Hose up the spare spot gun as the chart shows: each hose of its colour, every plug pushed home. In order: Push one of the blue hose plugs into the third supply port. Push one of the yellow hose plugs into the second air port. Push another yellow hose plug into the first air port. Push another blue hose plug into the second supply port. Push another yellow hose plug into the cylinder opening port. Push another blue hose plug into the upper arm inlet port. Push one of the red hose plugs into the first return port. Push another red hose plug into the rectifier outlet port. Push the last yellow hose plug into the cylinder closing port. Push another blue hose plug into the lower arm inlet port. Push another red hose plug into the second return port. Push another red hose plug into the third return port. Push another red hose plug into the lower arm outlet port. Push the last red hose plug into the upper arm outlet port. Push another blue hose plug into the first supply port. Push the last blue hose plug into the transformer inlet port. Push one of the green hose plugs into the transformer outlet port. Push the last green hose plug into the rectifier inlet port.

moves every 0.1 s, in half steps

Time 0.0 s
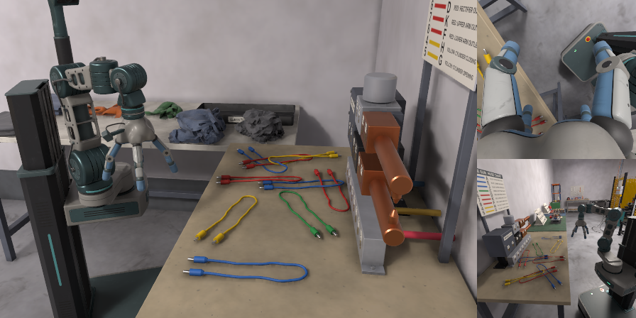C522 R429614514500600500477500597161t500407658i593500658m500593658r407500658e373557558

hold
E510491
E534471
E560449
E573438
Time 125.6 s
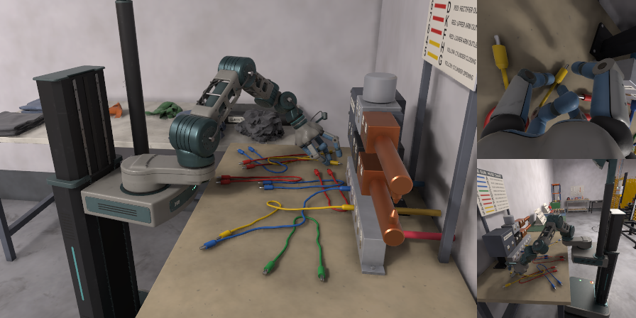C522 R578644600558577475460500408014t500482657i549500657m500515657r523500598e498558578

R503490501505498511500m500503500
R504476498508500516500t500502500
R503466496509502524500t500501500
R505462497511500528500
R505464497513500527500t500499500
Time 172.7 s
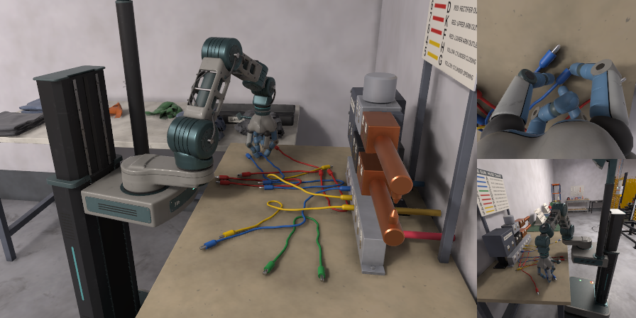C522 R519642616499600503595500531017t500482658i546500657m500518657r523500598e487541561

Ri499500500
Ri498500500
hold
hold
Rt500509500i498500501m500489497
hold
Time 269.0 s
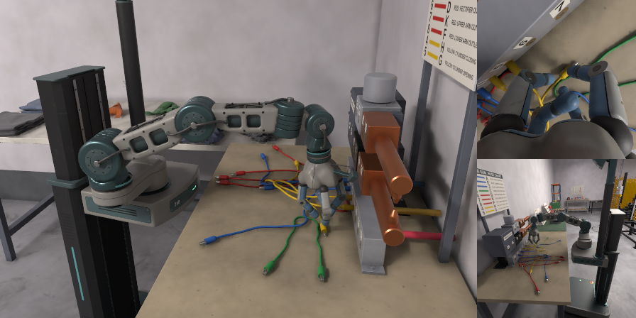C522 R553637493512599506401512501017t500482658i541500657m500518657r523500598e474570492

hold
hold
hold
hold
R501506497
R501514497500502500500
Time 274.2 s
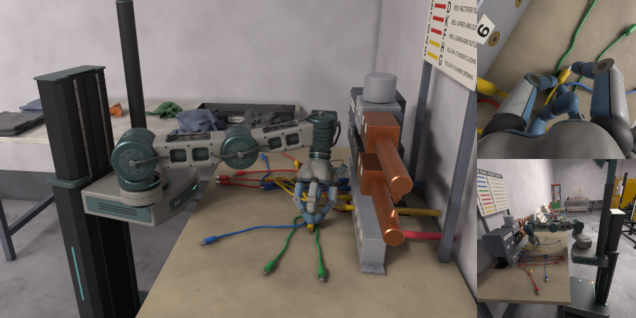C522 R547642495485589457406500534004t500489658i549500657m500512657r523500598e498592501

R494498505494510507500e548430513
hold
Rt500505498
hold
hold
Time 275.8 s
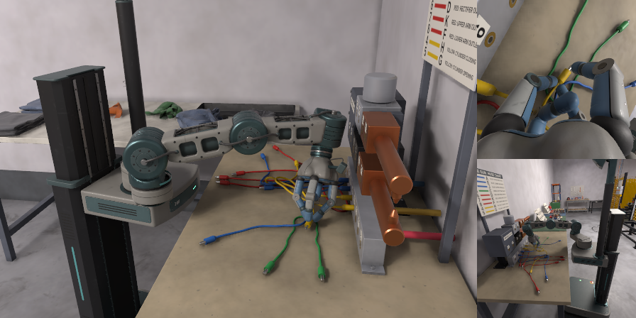C522 R547641496482588457407499536003t500490658i549500657m500512657r523500598e504583502

Rt500517492i492500502
Ri492500502m500484490
Rt500515490i491500501
Ri489500500
Rt500512490i488500499
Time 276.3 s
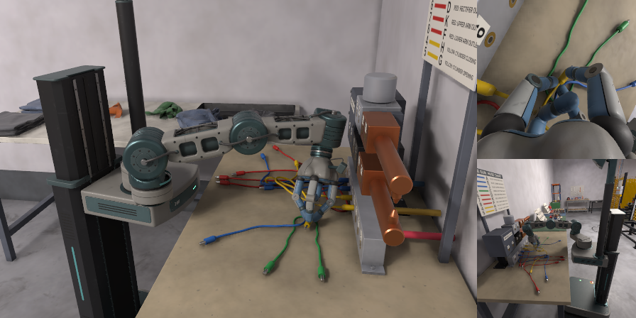C522 R547641496482588457407499536003t500491658i534500659m500513656r523500598e504583502

Rt500511491i489500499m500483491
Rt500511490i492500499
Rt500512491i494500499
Rt500514492i492500498
Rt500517493i491500497
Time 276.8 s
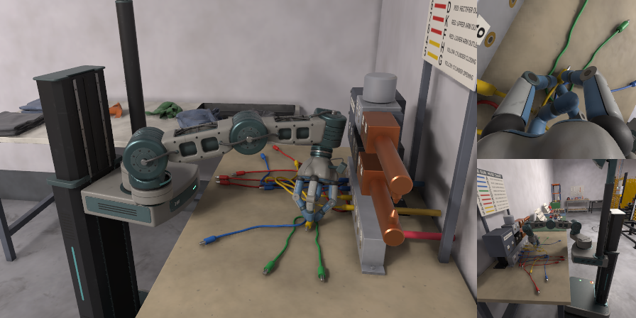C522 R547641496482588457407499536003t500488657i524500658m500510655r523500598e504583502

hold
hold
Rt500501500i505500501
Rt500502499i509500502
Ri512500503
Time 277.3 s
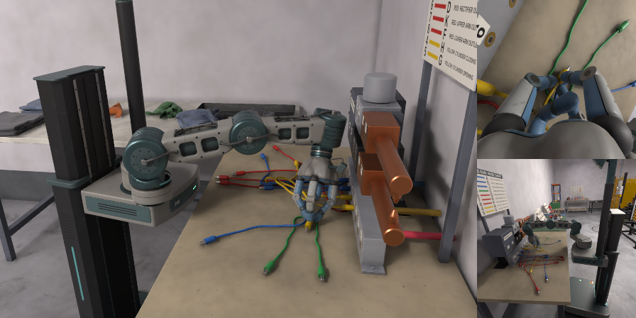C522 R547641496482588457407499536004t500489658i525500658m500511656r523500598e504583502

Rt500504498i506500501
R498498501500502500500t500506498i499500500
R495494498500506500500t500507497i495500499
R489486494502514499500t500509496i495500499
R481474491512528497500t500509495e473472475
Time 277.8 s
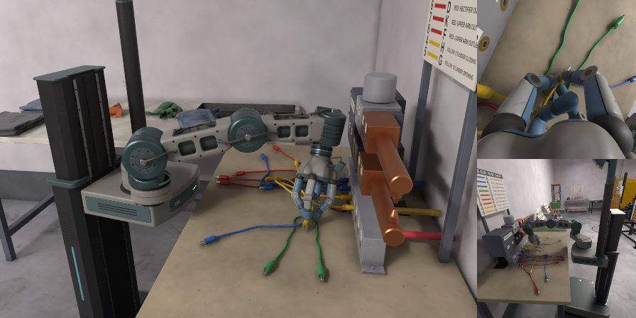C522 R545639495479589459410498543003t500489658i526500658m500511657r523500598e503581501

R472464491520538495500t500510494m500484490e453460465
R464456488525544493500t500511494e445442457
R460454490528548489500t500512493e439426454
R460452490526550486500t500514493i499500500
R457456489526550484500t500514492i498500500
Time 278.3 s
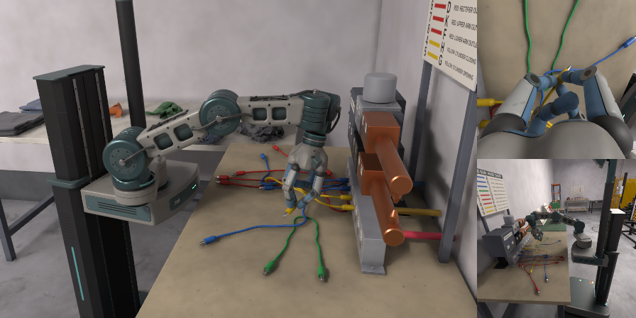C522 R535628494478597490435493576003t500489658i525500658m500511656r523500598e488566491

R453464489524550485500t500515491i497500499
R448472489520550482500t500516491i497500499
R443482487515548480500t500517490i497500499
R440490486510546478500i497500499
R439498488502540477500t500518489
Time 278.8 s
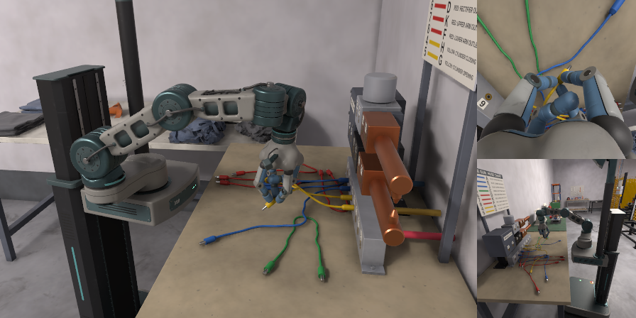C522 R523623491494600508468491594003t500490658i524500658m500512656r523500598e463560485

R446500492496532478500
R461500496494522483500
R477500498496512491500
R490502498496506497500
hold
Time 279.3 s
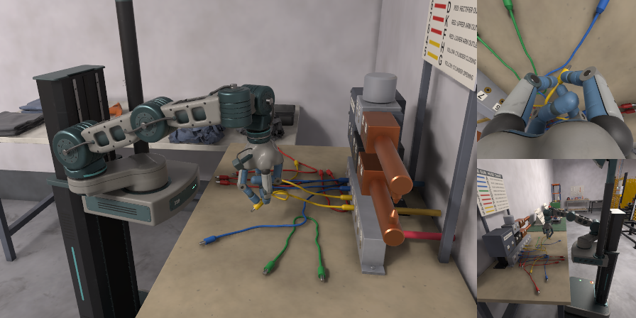C522 R515623490509600503484498599003t500490658i524500658m500512656r523500598e448570492

hold
R499500498
hold
hold
hold
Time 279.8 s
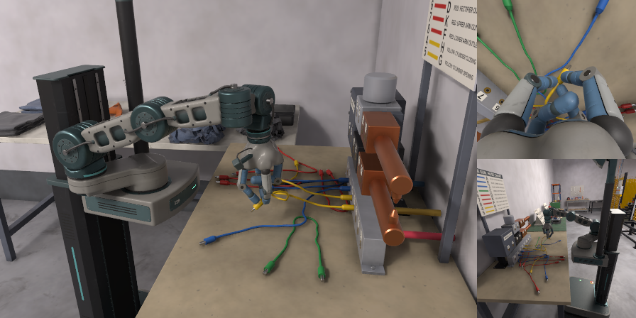C522 R514623490509600503484498599003t500490658i524500658m500512656r523500598e448570492

hold
hold
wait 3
R495494503501508502500
R487488506501518506500
R477476513500532513500
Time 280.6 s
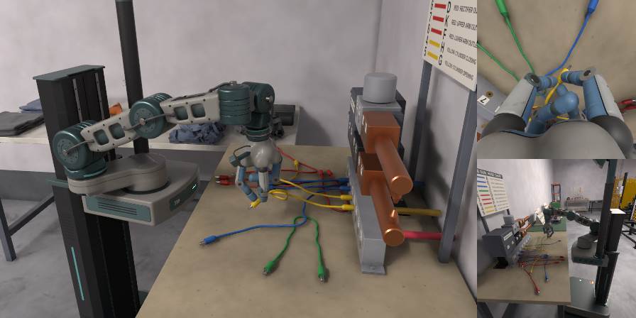C522 R512621490506600503494498600003t500490658i524500658m500512656r523500598e447568493

R469466519498544519500
R462458522499556522500
R460456523505562524500
R464458523506562523500
R470462525507562519500
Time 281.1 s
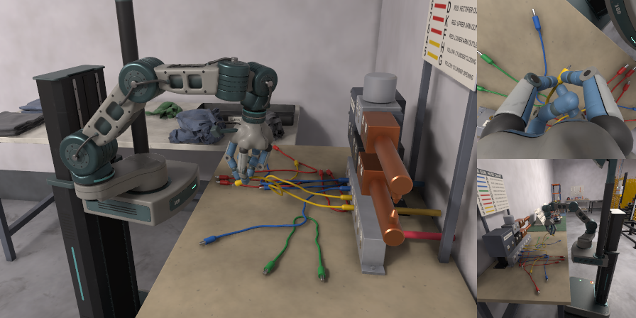C522 R502610497488599507545499589003t500490658i524500658m500512656r523500598e443546494

R479466532508562516500
R487470539510564513500
R494474545511566510500e514464491
R494472545511568508500
R494472545511566508500
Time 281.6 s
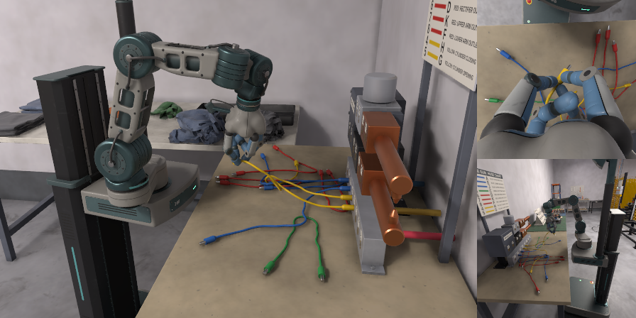C522 R499602507489597523588499547003t500490658i524500658m500512656r523500598e443531492

R496474544511566506500
R501474544513566505500
R508470545514566502500
R527470543516566501500
R540470543517566499500
